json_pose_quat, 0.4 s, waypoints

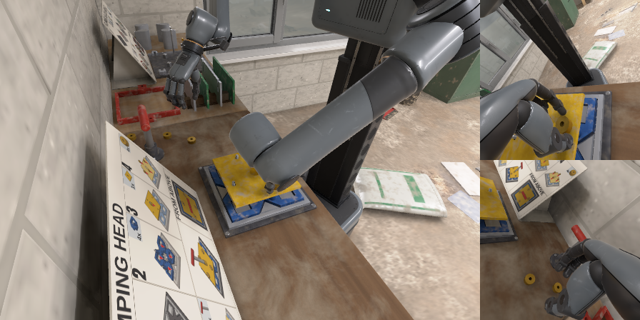R 528 -255 915, 0 0 -100, 96 26 0, 45, tips 17 16 124, 26 78 125, 6 78 125, -15 78 121. L 539 130 860, 0 0 -100, 93 36 0, 18, tips 17 -22 123, 26 -70 125, 6 -44 75, -13 -40 66. Camera 906 402 1324, -51 -55 -66, -75 66 2
{"right": {"position": [0.528, -0.255, 0.915], "rotation": [0.001, -0.607, -0.795, 0.001], "gripper": 0.045, "thumb": [0.017, 0.016, 0.124], "index": [0.026, 0.078, 0.125], "middle": [0.006, 0.078, 0.125], "ring": [-0.015, 0.078, 0.121]}, "left": {"position": [0.539, 0.130, 0.860], "rotation": [0.001, 0.567, 0.824, 0.000], "gripper": 0.018, "thumb": [0.017, -0.022, 0.123], "index": [0.026, -0.070, 0.125], "middle": [0.006, -0.044, 0.075], "ring": [-0.013, -0.040, 0.066]}}

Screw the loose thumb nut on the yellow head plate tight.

{"right": {"gripper": 0.046, "ring": [-0.016, 0.078, 0.121]}, "left": {"position": [0.539, 0.129, 0.860], "gripper": 0.011, "thumb": [0.017, -0.026, 0.124], "index": [0.024, -0.062, 0.125], "middle": [0.006, -0.043, 0.074], "ring": [-0.013, -0.041, 0.066]}}
